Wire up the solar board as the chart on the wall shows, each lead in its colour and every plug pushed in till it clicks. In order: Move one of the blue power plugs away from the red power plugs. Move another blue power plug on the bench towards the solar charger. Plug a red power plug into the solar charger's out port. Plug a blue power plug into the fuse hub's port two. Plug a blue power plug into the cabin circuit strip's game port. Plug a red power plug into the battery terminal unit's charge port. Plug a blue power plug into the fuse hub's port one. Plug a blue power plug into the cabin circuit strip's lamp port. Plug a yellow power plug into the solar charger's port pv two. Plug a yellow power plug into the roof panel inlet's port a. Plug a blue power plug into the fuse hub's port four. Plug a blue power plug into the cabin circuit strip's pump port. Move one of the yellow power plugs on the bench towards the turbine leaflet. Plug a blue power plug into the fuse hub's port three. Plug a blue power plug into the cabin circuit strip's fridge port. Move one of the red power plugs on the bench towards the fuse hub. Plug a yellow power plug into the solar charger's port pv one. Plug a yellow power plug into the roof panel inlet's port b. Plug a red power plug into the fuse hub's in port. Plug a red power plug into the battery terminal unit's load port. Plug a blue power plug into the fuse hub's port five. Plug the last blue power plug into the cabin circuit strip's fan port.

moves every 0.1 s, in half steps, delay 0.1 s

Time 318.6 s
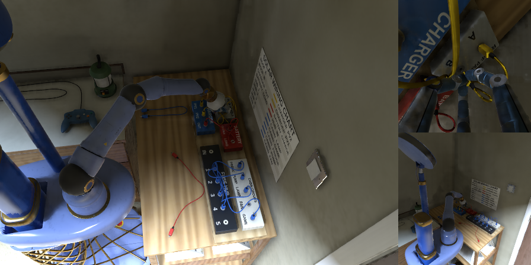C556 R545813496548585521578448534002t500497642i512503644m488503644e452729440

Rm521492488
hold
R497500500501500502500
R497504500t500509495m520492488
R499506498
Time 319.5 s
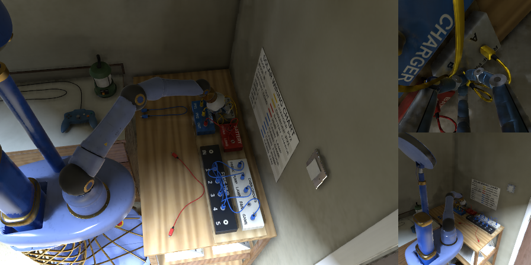C556 R544814496547585521579448533002t500498642i512503644m488503644e453730440

R500508500
Rm518493490
hold
Rt500506496i482493490
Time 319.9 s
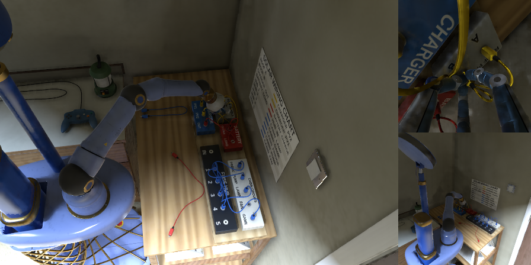C556 R544815496548585522579448533002t500498642i512503644m488503644e453730440

Rm517494490
Rt500500499i487497494m512497494
R500504500t500489502i498503499m502503499
R501500502500500497500t500482504i506507502m495507502
R500498503501498494500t500482504i507508502m494507502
R500494503501498494500t500487503i506507502m494506502
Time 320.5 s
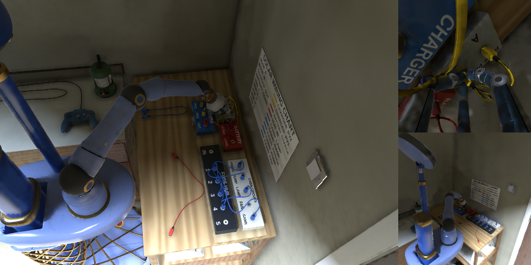C556 R544815496548585522578447533012t500488644i514506645m486506645e452730440

R500490503501498494500t500492502i503503501
R498494501m499501501
Rt500498500i499499499
Rt500505498i494496497m505496497
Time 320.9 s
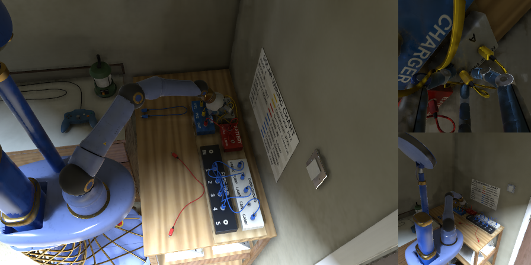C556 R544814496551583523576444534031t500475647i519511647m481512647e451728441

Rt500503500i500499500m501499500
Rt500502500i498499500m503498499
Rt500504498i495497498m506497498
Rt500504500i498499501m502499501
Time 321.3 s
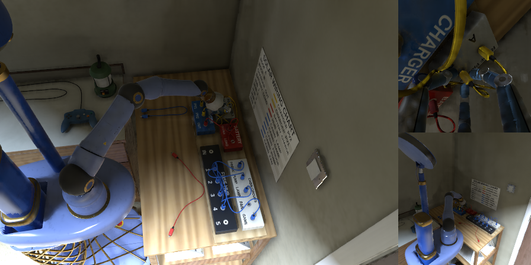C556 R544814496551583523576444534025t500478646i517510646m483510646e451728441

Rt500508501i497499501m502499501
Rt500505501i502501501m499501501
Rt500505498i491495496m510495496
Rt500509495i484491492m517490492
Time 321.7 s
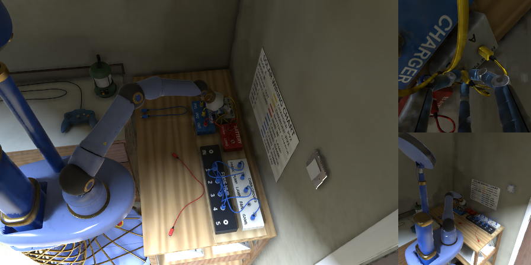C556 R544814496551583523576444534016t500486646i514508646m485508646e451728441

Rt500506497i487493494m514492494
hold
Rt500503499i485495493m515495493
Rt500505497i482494491m518493490
Rt500507496i480492489m520492488
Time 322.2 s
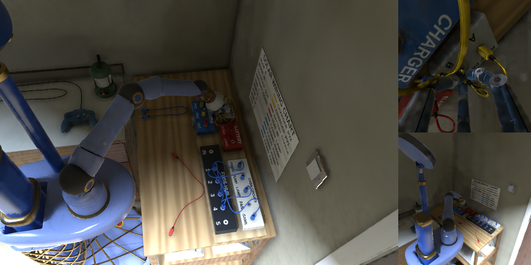C556 R544813496551583523576444534006t500493643i513503645m488503646e451728441

Rt500508496i478491487m522491487
Rt500509495i476490485m524490484
Rm525490484
hold
Rm524490485
R502502499502500503500t500507496i477491486m523491486
R503502498504500509500
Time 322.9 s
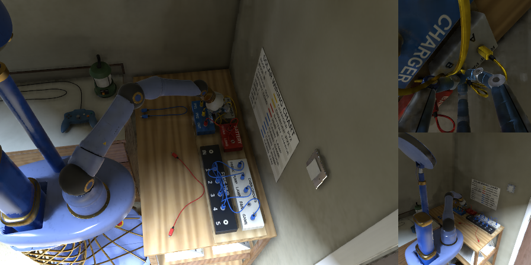C556 R544813496550583523576444534004t500494642i512502645m488503646e451728440

R503502498506500513500i478492487
R505502497506500513500
R505502497505500511500m522491487
R503506498
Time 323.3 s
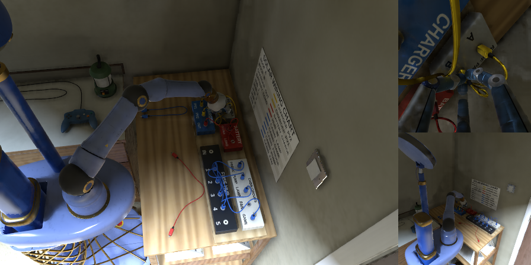C556 R545813496544586527580449531004t500494642i512502645m488503646e456728437

R499510498
R500514500
R500516500
R499518498
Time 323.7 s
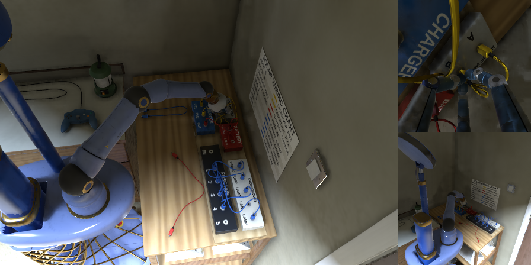C556 R545814496543586527580449531004t500495642i512502645m488503646e456728437

R499518498
R500514500
hold
Rt500506497i479492488m521491487
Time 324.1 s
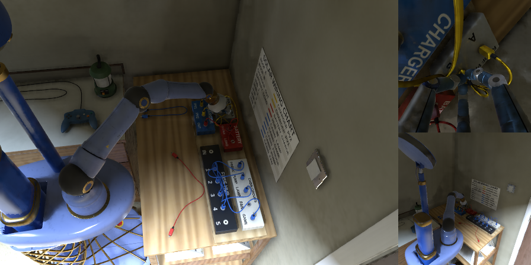C556 R545815496543586528580449531004t500495642i512502645m488503646e457728437

hold
R501500502500500500500
hold
hold
hold
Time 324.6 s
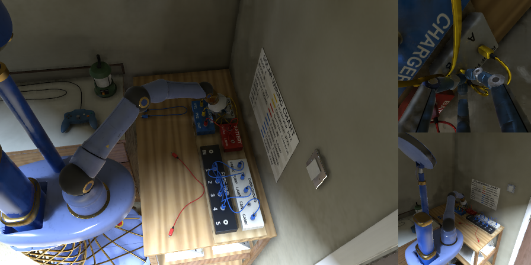C556 R545815496544586527580449531004t500494642i512502646m488503646e456728437

R500500500
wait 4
R500508500t500504497i482493489m519493489
R499510498500502503500t500490502i496502497m504501497
R497492495t500473505i515513501m485512501
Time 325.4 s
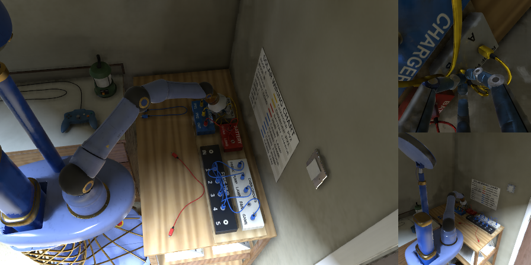C556 R545815496543586527581450531006t500493642i513502646m488503646e457728437

R493468493498500504500t500468505i521516501m478516501
R486436488493500515500t500472502i523517501m476516501e504470482
R479422481484504529500t500481499i513509500m487509500
R475424476481510538500t500491499i505504500
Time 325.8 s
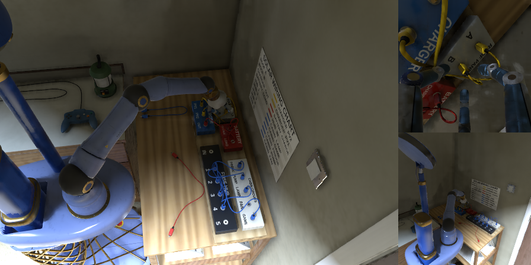C556 R542806494536590524585457532061t500460647i533519647m467519647e456724435

R473430475480516541500t500501500
R459440460483524539500t500505500
R437456439487534534500
R424474427498542531500t500502500m500499500
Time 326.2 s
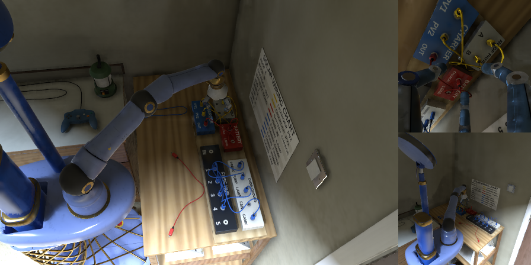C556 R534792486512599508597486522067t500458646i535521647m465521646e462727432

R419496417509546530500
R424516417517546534500
R427528422518544539500
R432534425517542544500
